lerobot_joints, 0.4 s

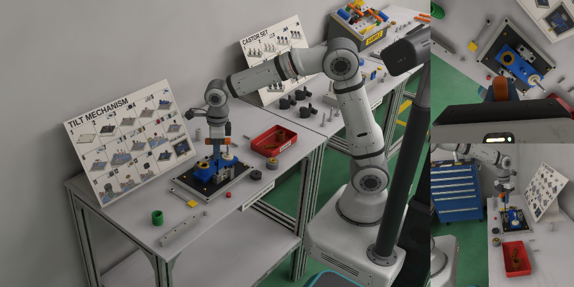R joints -28 15 103 0 62 168, 489 234 136, 1 1 -100, 64 -77 0, 17. Torso joints 404. Camera -320 1263 1081, 51 -64 -57, -78 -62 0
{"j1.pos": -28.4, "j2.pos": 15.4, "j3.pos": 102.6, "j4.pos": 0.4, "j5.pos": 61.5, "j6.pos": 168.4, "grip.pos": 16, "t1.pos": 403.8}

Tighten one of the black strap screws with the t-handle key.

{"j1.pos": -28.5, "j2.pos": 15.2, "j3.pos": 102.3, "j4.pos": 0.1, "j5.pos": 62.0, "j6.pos": 165.0, "grip.pos": 0, "t1.pos": 403.8}
